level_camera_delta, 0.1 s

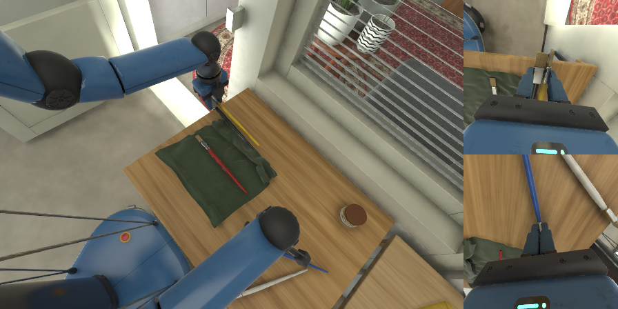R 121 639 62, 0 100 0, -36 0 -93, 7. L -1 619 490, 11 99 9, 75 -14 64, 30. Base. Camera 679, 9 90 43, 100 -9 0

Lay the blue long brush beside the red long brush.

R495492512500503500493 L500500500500500500490
